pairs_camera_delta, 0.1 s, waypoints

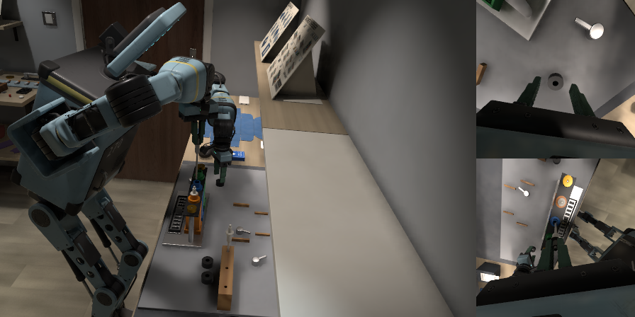R -127 -61 1183, -8 88 47, -87 17 -47, 9. L -75 69 1520, -9 88 46, -39 -45 80, 57. Base. Camera 831, 8 -88 -47

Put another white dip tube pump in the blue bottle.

R: position x=-1 y=+13 z=+7 grip=-9 | L: position x=+0 y=+1 z=+0 rotation rx=+0.2 ry=+0.4 rz=+0.5 | base forward=+0 left=+0 turn_left=+0.0
